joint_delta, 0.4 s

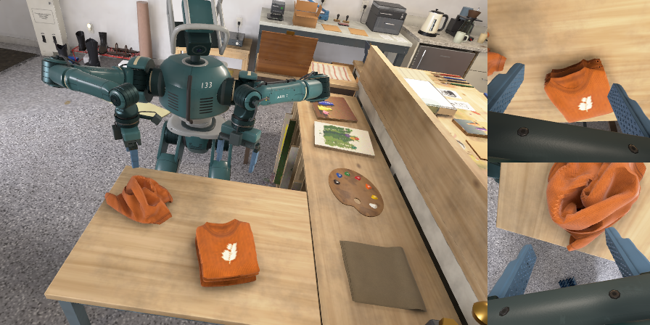R joints 113 35 -96 101 -70 93 -54, 435 -124 175, 0 0 -100, 86 50 0, 82. L joints 130 47 -111 104 112 -85 33, 455 206 217, 16 -5 -99, 35 94 1, 99. Torso joints 264. Base. Camera 1210 208 802, -79 3 -61, -6 99 12

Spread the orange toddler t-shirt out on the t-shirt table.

R502520482504495490615493 L466432509482508526402492 T499 B500500500
